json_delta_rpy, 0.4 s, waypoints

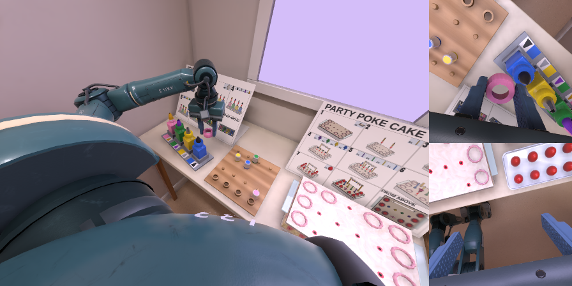R 300 -361 293, 0 0 -100, 0 -100 0, 110. L 396 317 175, 1 0 -100, -40 91 -1, 38. Base. Head 38 46. Camera 93 50 533, 55 43 -72, 62 -79 0

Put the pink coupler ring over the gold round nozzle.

{"left": {"position": {"x": 5.3, "y": 79.3, "z": 14.5}, "rotation": {"roll": 0.3, "pitch": 0.4, "yaw": 36.3}, "grip": 0.30}, "base": {"forward": 0.0, "left": -0.2, "turn_left": 0.0}, "head": {"pan": -0.1, "tilt": 0.0}}
